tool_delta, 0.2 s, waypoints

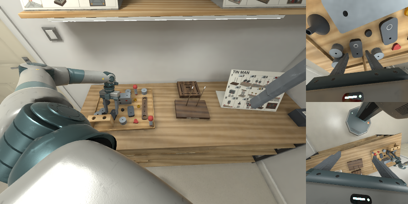R 297 223 146, -18 98 8, -92 -19 35, 128. L -305 737 501, -7 91 -40, 99 0 -16, 68. Base. Head 36 51. Camera 1583, 0 78 63, 100 0 0

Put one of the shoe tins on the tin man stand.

L504501516500500501500 B500500500
